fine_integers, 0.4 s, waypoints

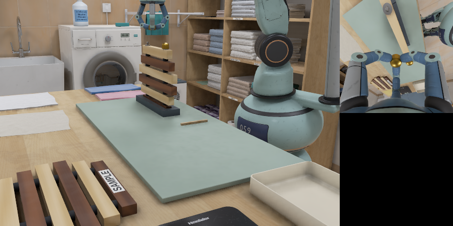R 335 -255 309, 1 1 -100, -43 90 0, 20, tips 0 -19 132, 15 9 132, -15 8 132. Base. Camera 1039 795 363, -58 -77 -28, -80 60 1
33468,-25536,30948,-6901,30512,99,1964,0,-1891,13160,1503,875,13156,-1498,836,13164,0,0,0

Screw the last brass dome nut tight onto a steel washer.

29912,-33626,29012,-7062,30621,-55,499,0,-1427,12908,837,409,12754,-896,540,12842,1,-2,0
